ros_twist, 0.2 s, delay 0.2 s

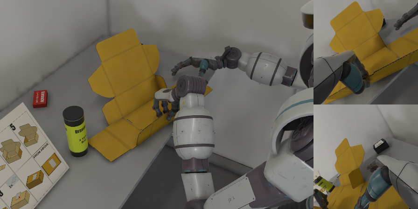R 629 -399 879, 19 93 -32, 98 -21 -2, 119, tips 22 -14 152, 30 130 153, 6 130 155. L 597 -115 868, 1 0 -100, -98 20 -1, 0, tips 21 -39 152, 29 -56 152, 5 -58 153. Base. Camera 172 840 1810, 33 -68 -65, -88 -47 4

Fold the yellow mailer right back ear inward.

right_twist: {linear: {x: -0.119, y: -0.036, z: 0.024}, angular: {x: -0.63, y: -0.21, z: 0.28}}
right_gripper: {position: 0.119}
right_thumb: {thumb_x: 0.000, thumb_y: 0.000, thumb_z: 0.000}
right_index: {index_x: 0.000, index_y: 0.000, index_z: 0.000}
right_middle: {middle_x: 0.000, middle_y: 0.000, middle_z: 0.000}
left_twist: {linear: {x: 0.031, y: -0.009, z: -0.010}, angular: {x: 0.10, y: 0.30, z: 0.02}}
left_gripper: {position: 0.000}
left_thumb: {thumb_x: 0.000, thumb_y: 0.000, thumb_z: 0.000}
left_index: {index_x: 0.000, index_y: 0.000, index_z: 0.000}
left_middle: {middle_x: 0.000, middle_y: 0.000, middle_z: 0.000}
cmd_vel: {linear: {x: 0.000, y: 0.000}, angular: {z: 0.00}}
